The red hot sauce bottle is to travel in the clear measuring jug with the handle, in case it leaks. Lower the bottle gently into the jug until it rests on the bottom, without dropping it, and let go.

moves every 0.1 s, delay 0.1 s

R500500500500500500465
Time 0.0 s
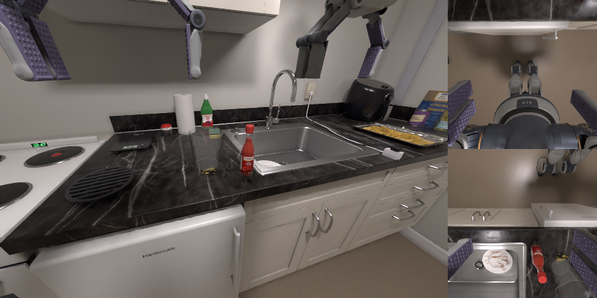C526 R552500321500600500403500474120e536473263 L477500292500600500596500526120e441477247

R499501502501503501500
R498502504502509503500
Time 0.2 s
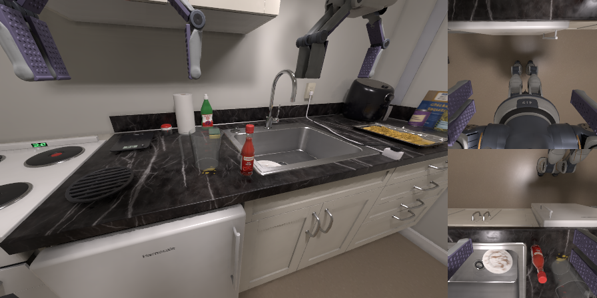C526 R552500321500600500403500474120e536473263 L477500292500600500596500526120e441477247

R496505510503518508500
R494509515505528513500
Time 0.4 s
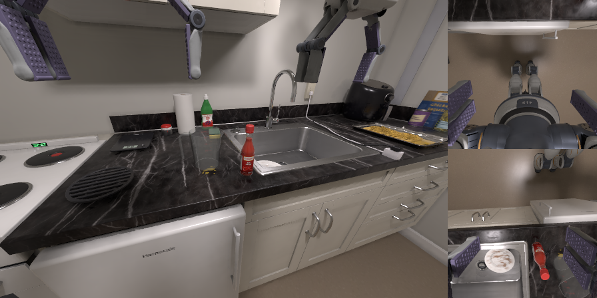C526 R551501323495600503401496487085e536473264 L477500292500600500596500526120e441477247

R493512520505535516500
R492513522504538519500
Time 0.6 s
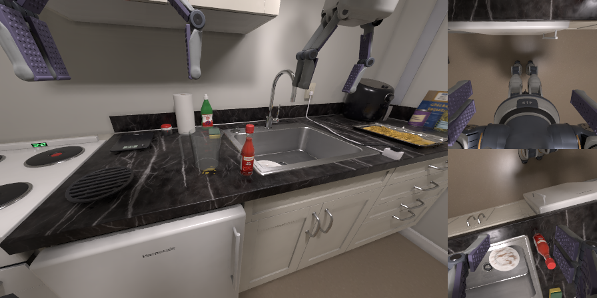C526 R550503326488599507401488504085e536473264 L477500292500600500596500526120e441477247

R492515523502539521500
R493516523501538522500e496502504
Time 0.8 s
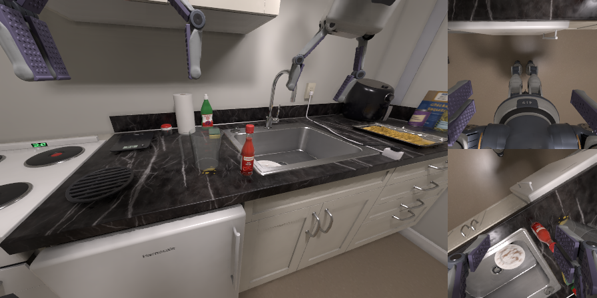C526 R548507332475595516412471536085e536474265 L477500292500600500596500526120e441477247

R493516523499537523500
R493517523496536525500
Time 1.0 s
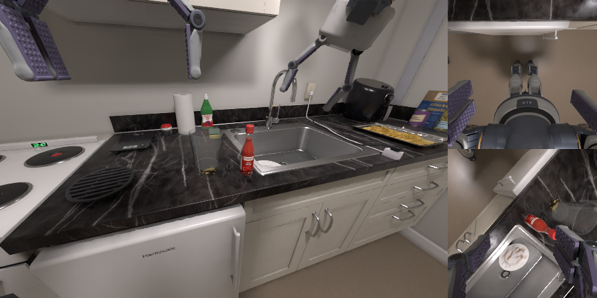C526 R547509336467592522425461553085e536474265 L477500293500600500596500526120e441477247

R493518522494534526500
R493518522492534528500
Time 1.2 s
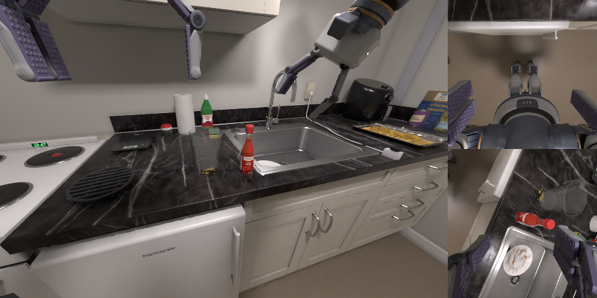C526 R545514342455584530455450574085e536475268 L477500293500600500597500526120e441477247

R492517521490532529500e502504510
R491517519489531530500
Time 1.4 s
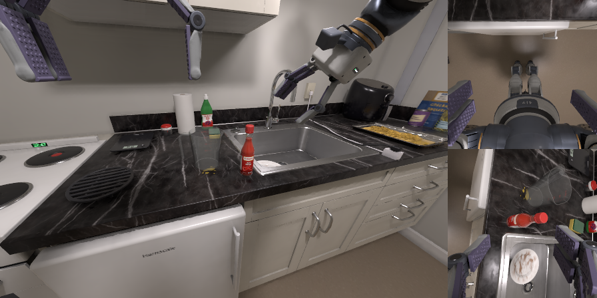C526 R544517345448578535477449583085e537475268 L477500293500600500597500526120e441477247

R491517518487529531500
R490515517485527532500
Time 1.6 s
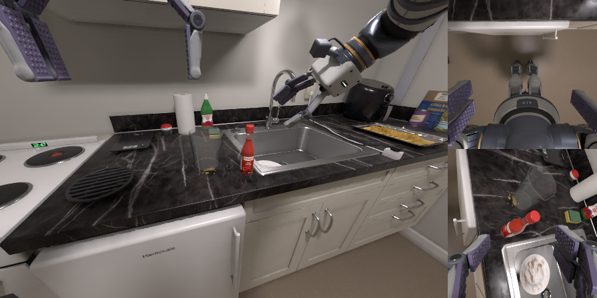C526 R542521350439567542513456589085e538476271 L477500292500600500596500526120e441477247

R490514515484524532500
R490513513484521532500e509503510
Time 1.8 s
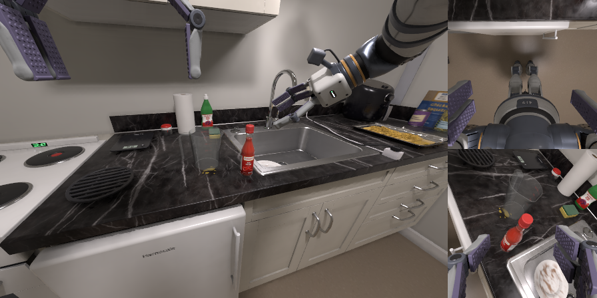C526 R540523352433559545532468589085e539476272 L478500292500600500596500526120e441477247

R491510509486516527500e508503509
R493507506490511519500e506502506
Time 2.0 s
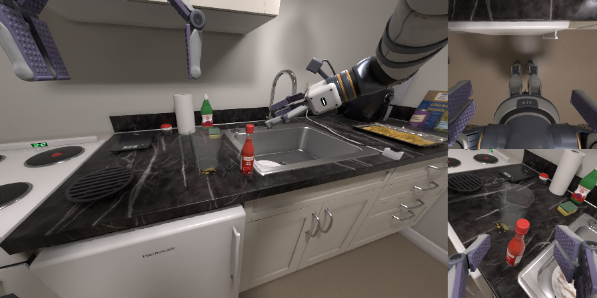C526 R538526355428549549550487586085e541477275 L477500292500600500596500526120e441477247

R496504503495506510500e504501503
R499501501498502504500e502500501
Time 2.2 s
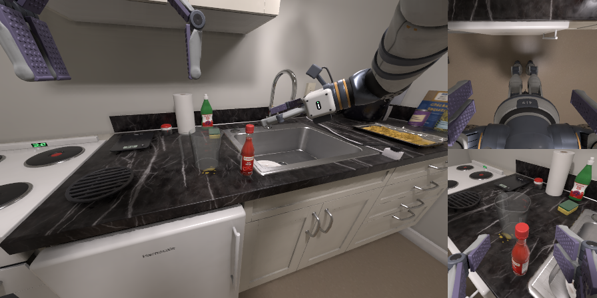C526 R537527356426543551556498583085e542477276 L477500293500600500596500526120e441477247

hold
hold
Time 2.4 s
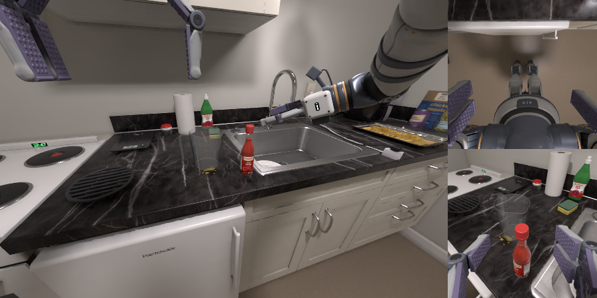C526 R537527356425542551557500582085e543478276 L477500293500600500596500526120e441477247

R500501500500500500500
hold
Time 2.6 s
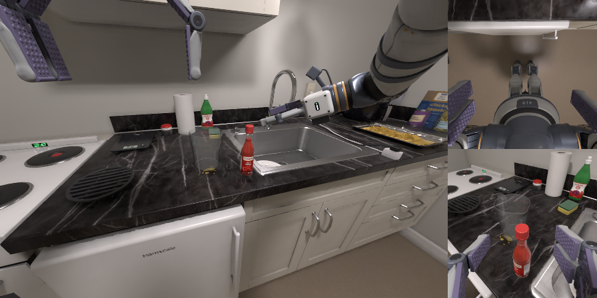C526 R537527356425543551556500583085e543478277 L477500293500600500597500526120e441477247

R499501500
R495505502
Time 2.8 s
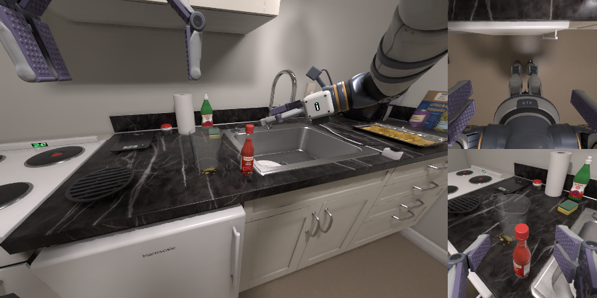C526 R537527356425542551557500582085e543478276 L477500293500600500597500526120e441477247

R489510506
R481518512
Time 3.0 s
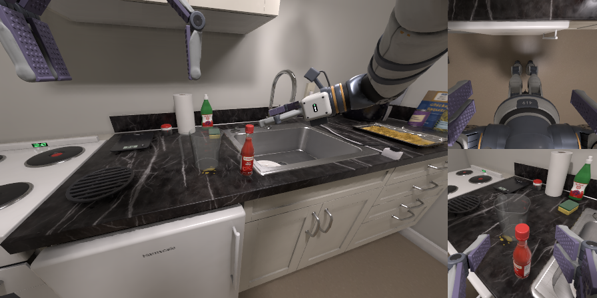C526 R536529357425542551556500583085e543478277 L477500293500600500597500526120e441477247

R476523516
R478521515
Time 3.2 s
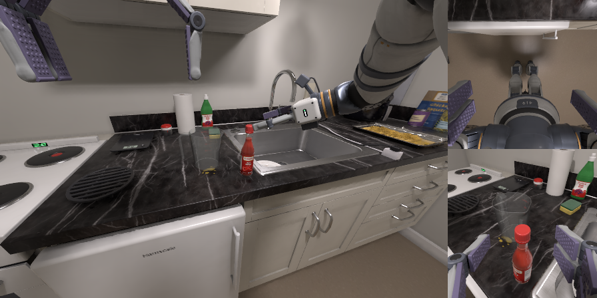C526 R531533360425542551556500583085e541479279 L477500293500600500596500526120e441477247

R484515511500500500460e489509509
R489510507500500500460
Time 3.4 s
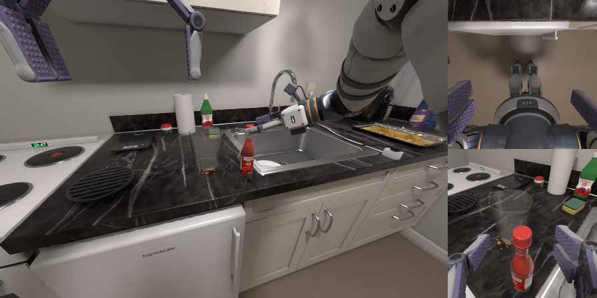C526 R527537363425542551556500583085e540481281 L477500293500600500596500526120e441477247

R492507505500501500460
R496504503
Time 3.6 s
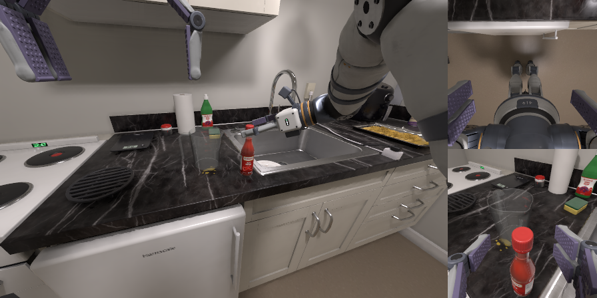C526 R525539364425543551556500583078e538483283 L477500293500600500596500526120e441477247

R499501500501500500460
R500500499501500500460
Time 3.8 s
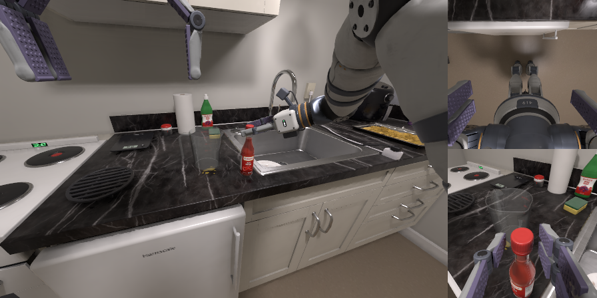C526 R525539365425542551557500582045e537484284 L477500293500600500596500526120e441477247

R500500500500500500460
R500500500500500500474
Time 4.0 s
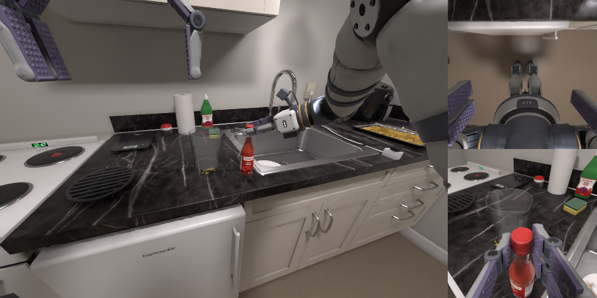C526 R524539365425542551557500582026e537484284 L477500293500600500596500526120e441477247

hold
R500500500
hold
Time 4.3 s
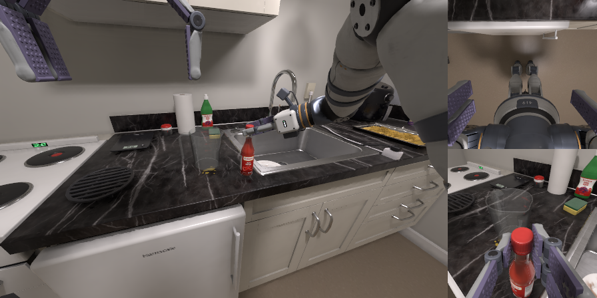C526 R525539365425542551557500582026e537483284 L477500293500600500596500526120e441477247

hold
R498494501
R495486501
R491472502500500500500
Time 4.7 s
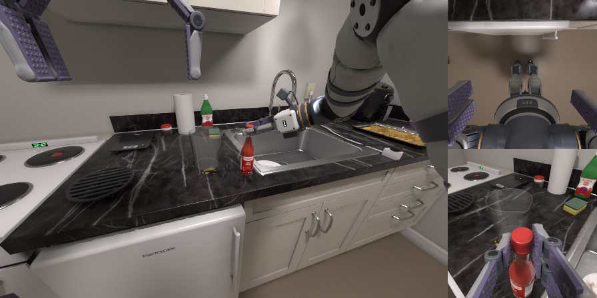C526 R524539365425542551557500582026e537483283 L477500293500600500596500526120e441477247

R488461503e491493485
R485453504
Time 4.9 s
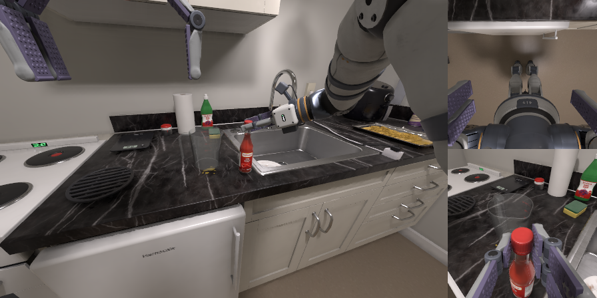C526 R523534365425542551557500582026e536482281 L477500293500600500596500526120e441477247

R483451505
R482449505
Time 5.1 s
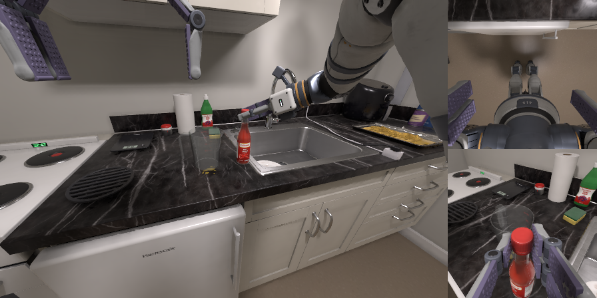C526 R520525366426543551557500582026e534481278 L477500293500600500596500526120e441477247

R482450506e496498494
R478453508e495501499
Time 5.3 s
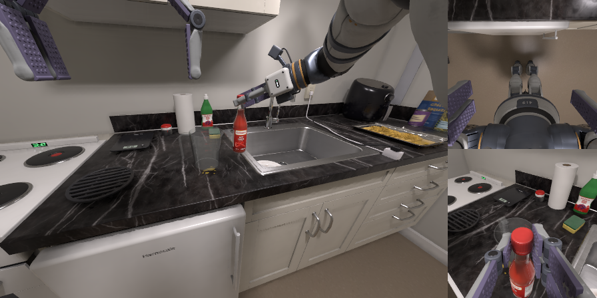C526 R516514367426543551556500583026e534479275 L477500292500600500596500526120e441477247

R472458512e494505506
R464471516
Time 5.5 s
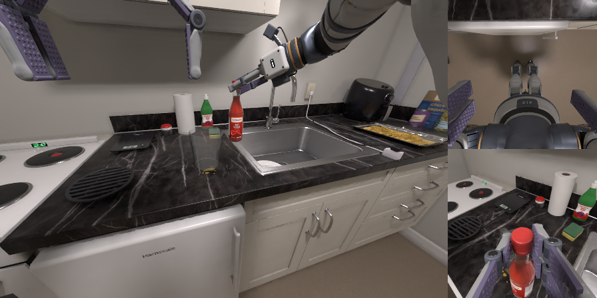C526 R510502369426544551556500583026e532480276 L478500292500600500596500526120e441476247

R457488520
R455497522
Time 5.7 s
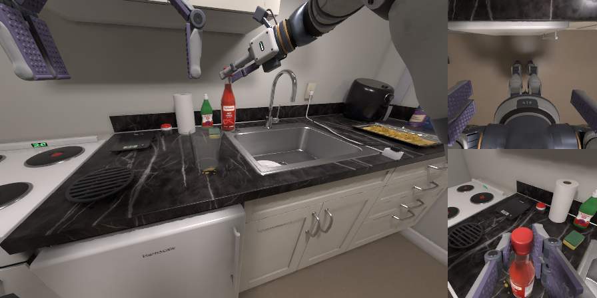C526 R505497372426544551556500583026e531481278 L477500293500600500596500526120e441477247

R458500520
R470500514
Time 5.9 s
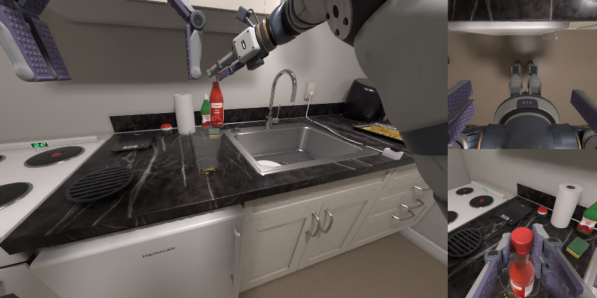C526 R495497376426544551556500583026e529485281 L477500293500600500596500526120e441477247

R481499509
R492499504
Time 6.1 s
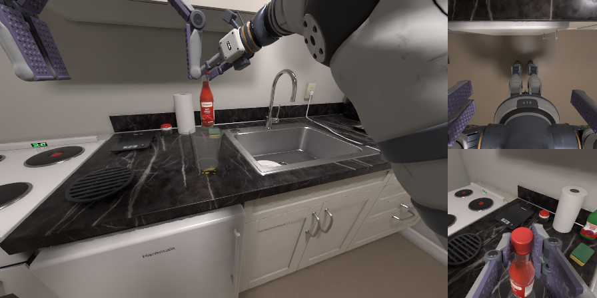C526 R488497379426543551556500583026e528488284 L477500292500600500596500526120e441477247

hold
R500500500
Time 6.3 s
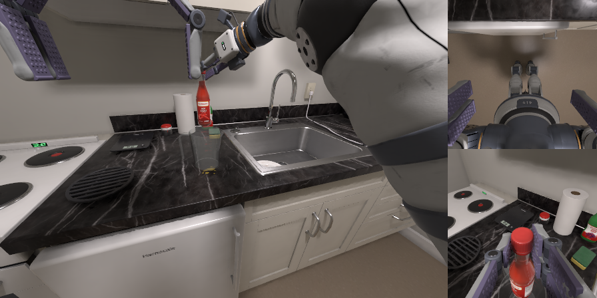C526 R486496381425543551557500582026e528489286 L477500292500600500596500526120e441477247

R500500500
R500501500
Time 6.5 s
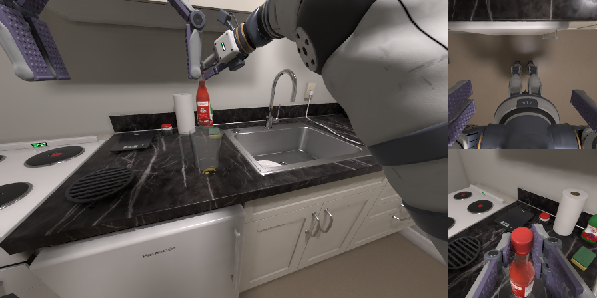C526 R486496381425542551557500582026e528489285 L477500293500600500596500526120e441477247

R500506500
R500513500
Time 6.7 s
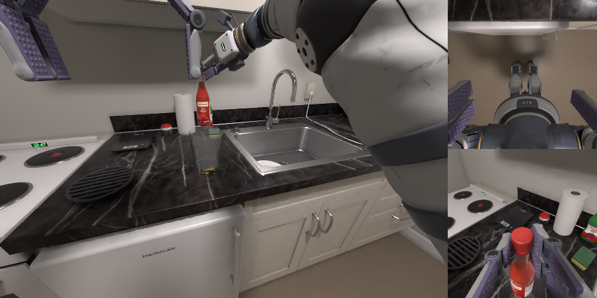C526 R486497381425542551557500582026e528489286 L477500293500600500596500526120e441477247

R500524500
R501534500
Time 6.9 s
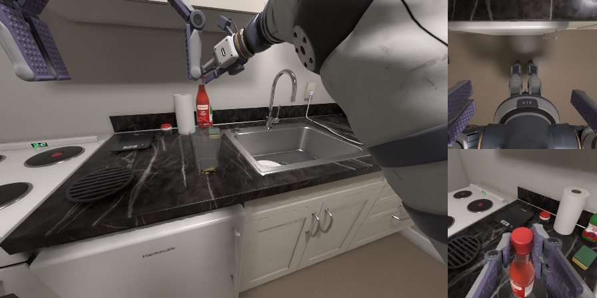C526 R486500381425542551557500582026e527489285 L477500293500600500596500526120e441477247

R501543500e503496498
R501547500e511494500
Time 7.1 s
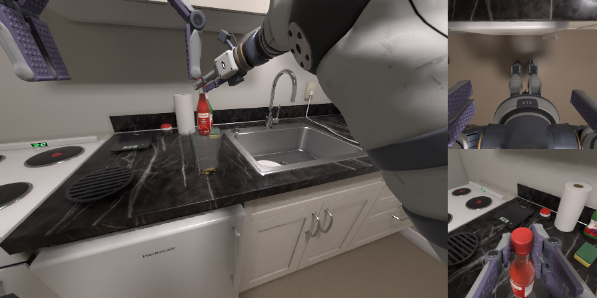C526 R486508381425542552557500582026e526489284 L477500293500600500596500526120e441477247

R500547499e509498504
R500547498
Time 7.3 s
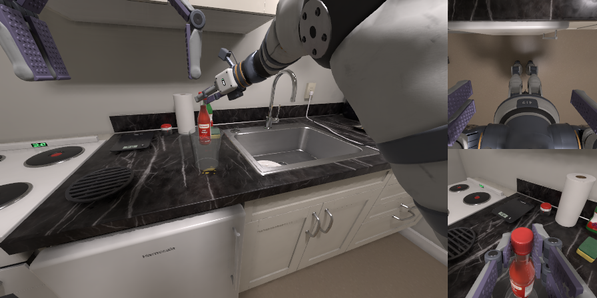C526 R486518381425541552557500582026e528487284 L478500292500600500596500526120e441477247

R500540499
R500536499
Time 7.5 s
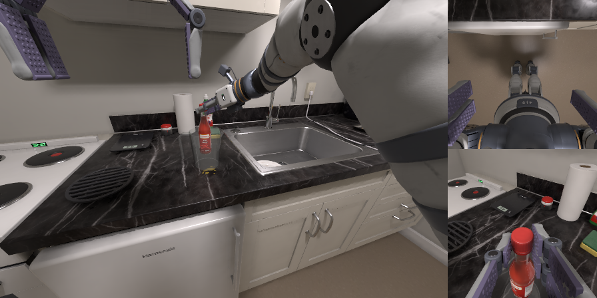C526 R486528381425542552557500582026e529488285 L478500292500600500597500526120e441477247

R501525500
R501516500
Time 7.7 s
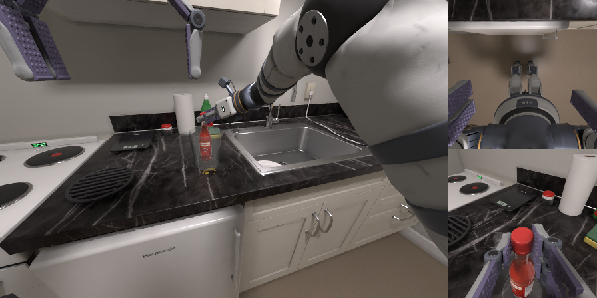C526 R486535381425542551557500582026e529489286 L478500292500600500597500526120e441477247

R500509499e505500503
R500506499e507499503
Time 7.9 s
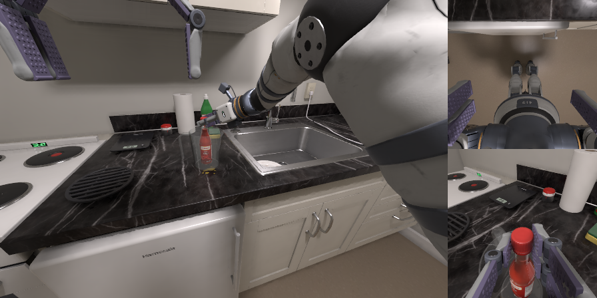C526 R486537381425542551557500582026e529490287 L478500292500600500596500526120e441477247

Re504499501
R500502500
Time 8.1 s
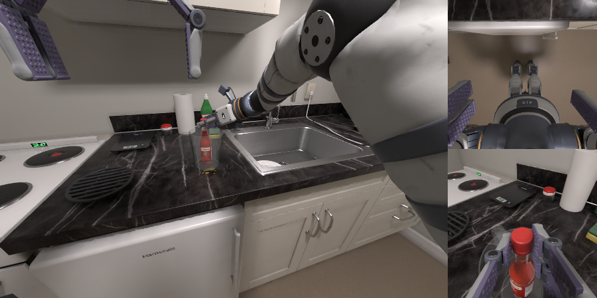C526 R486538380425542552557500582026e530490288 L478500292500600500596500526120e441477247

hold
hold
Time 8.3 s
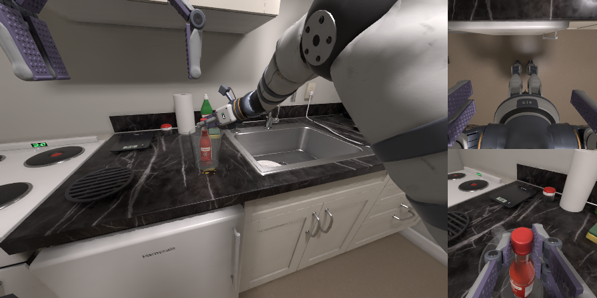C526 R486538380425542551557500582026e531490288 L478500292500600500596500526120e441477247

R500502500499500500532
hold
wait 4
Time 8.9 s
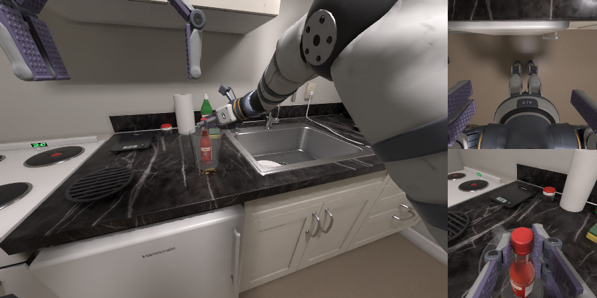C526 R486538380425542551557500582028e531490288 L478500292500600500596500526120e441477247

hold
hold
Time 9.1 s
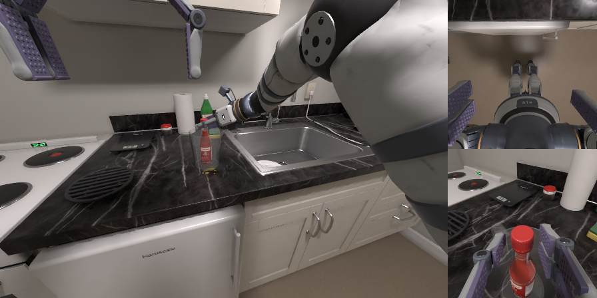C526 R486539380425542551557500582057e531490288 L478500292500600500596500526120e441477247

R501499499500500500508
R505494497
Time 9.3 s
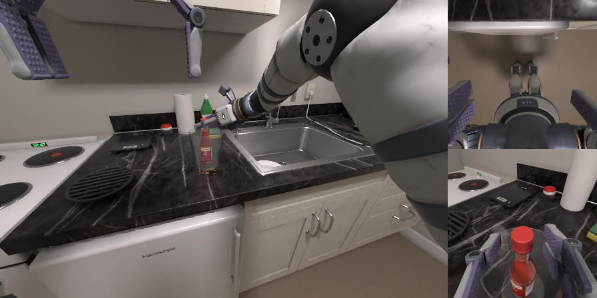C526 R486538380425542551557500582061e531490288 L478500292500600500596500526120e441477247

R512487493500500500518
R522475486
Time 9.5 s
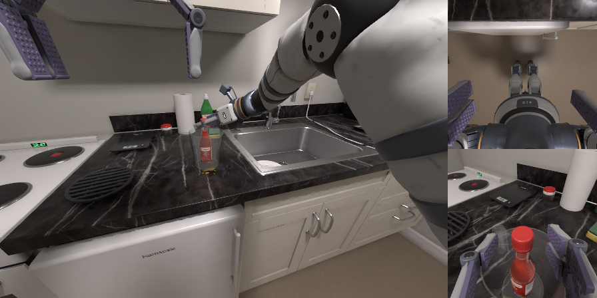C526 R487537379425542551557500582069e531489287 L478500292500600500596500526120e441477247

R529465481500500500525
R532460478
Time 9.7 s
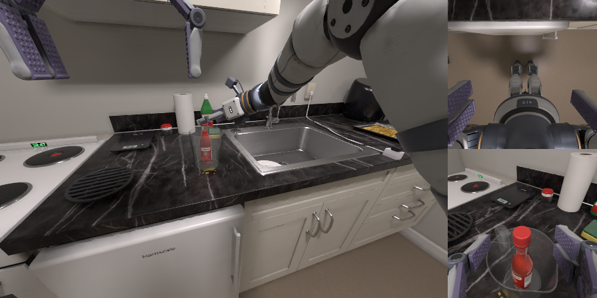C526 R494529375425542552557500582095e535483281 L478500292500600500597500526120e441477247

R531462479500499499526
R524471483
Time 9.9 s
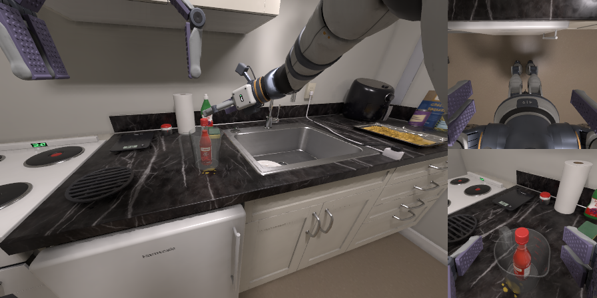C526 R499523371426542552557500582105e536480278 L478500292500600500596500526120e441477247

R517480489e505492488
R508490495
